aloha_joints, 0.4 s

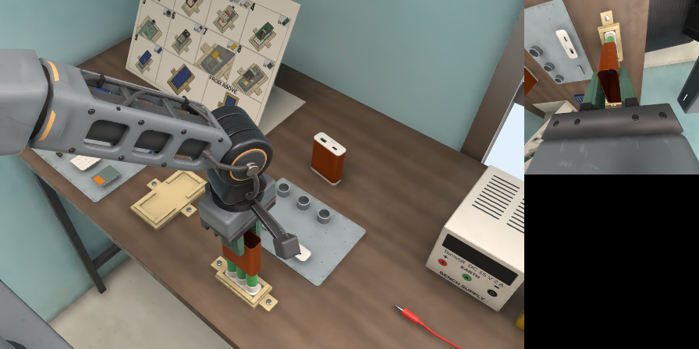R joints 24 14 114 1 52 70, 427 -158 147, 1 1 -100, -100 7 -1, 24. Torso joints 505. Camera 134 -426 732, 52 40 -75, 61 -80 -1
[0.411, 0.248, 1.987, 0.010, 0.904, 1.219, 0.26, 0.505]

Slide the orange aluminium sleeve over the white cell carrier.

[0.411, 0.284, 2.011, 0.011, 0.843, 1.218, 0.20, 0.505]
